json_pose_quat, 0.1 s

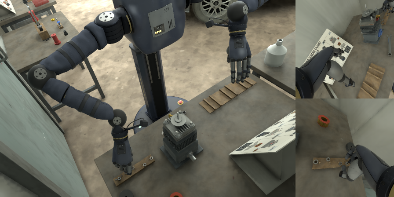R 441 -423 38, 0 0 -100, 87 -50 0, 12, tips 17 27 106, 17 66 108, 6 44 74, -10 40 66, -21 39 60. L 439 108 252, 0 0 -100, -82 57 0, 96, tips 15 14 122, 21 -109 123, 4 -109 124, -13 -109 121, -28 -107 100. Base. Camera 896 -456 894, -63 25 -74, 52 84 -16
{"right": {"position": [0.441, -0.423, 0.038], "rotation": [0.001, 0.866, 0.501, -0.001], "gripper": 0.012, "thumb": [0.017, 0.027, 0.106], "index": [0.017, 0.066, 0.108], "middle": [0.006, 0.044, 0.074], "ring": [-0.010, 0.040, 0.066], "little": [-0.021, 0.039, 0.060]}, "left": {"position": [0.439, 0.108, 0.252], "rotation": [0.002, 0.462, -0.887, 0.001], "gripper": 0.096, "thumb": [0.015, 0.014, 0.122], "index": [0.021, -0.109, 0.123], "middle": [0.004, -0.109, 0.124], "ring": [-0.013, -0.109, 0.121], "little": [-0.028, -0.107, 0.100]}, "base": [0.000, 0.000, 0.000]}

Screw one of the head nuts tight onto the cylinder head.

{"right": {"position": [0.442, -0.423, 0.034], "rotation": [0.001, 0.870, 0.493, -0.001], "index": [0.017, 0.066, 0.109], "middle": [0.006, 0.044, 0.075], "ring": [-0.010, 0.040, 0.067], "little": [-0.022, 0.039, 0.059]}, "left": {"thumb": [0.015, 0.015, 0.122], "index": [0.021, -0.108, 0.123], "ring": [-0.013, -0.110, 0.121], "little": [-0.028, -0.107, 0.099]}}
